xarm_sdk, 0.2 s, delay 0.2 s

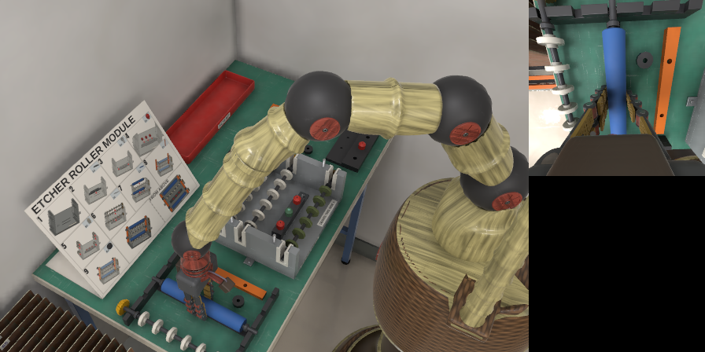R 523 334 15, 0 0 -100, -1 -100 0, 34. Base. Camera 95 818 1232, 31 -57 -76, -88 -48 0
arm.set_servo_cartesian([522.8, 333.9, 15.1, 179.8, 0.1, -0.4])
arm.set_gripper_position(221)
base.move(0.0, 0.0, 0.0)

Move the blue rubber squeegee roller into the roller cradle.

arm.set_servo_cartesian([522.7, 333.3, 16.1, 179.8, 0.1, -0.4])
arm.set_gripper_position(364)
base.move(-0.1, 0.1, 0.0)
